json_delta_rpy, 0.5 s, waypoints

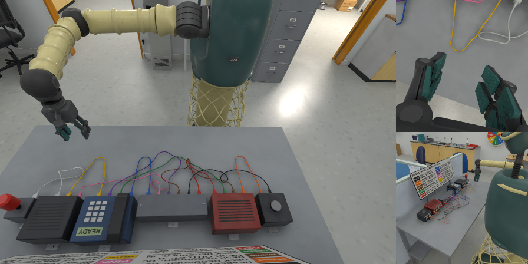R 560 -668 1022, -1 0 -100, 14 -99 0, 60. Base. Camera 1024 -234 1593, -64 7 -77, 3 100 6

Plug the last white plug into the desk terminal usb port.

{"arm": {"position": {"x": 1.2, "y": -1.1, "z": -1.5}}}
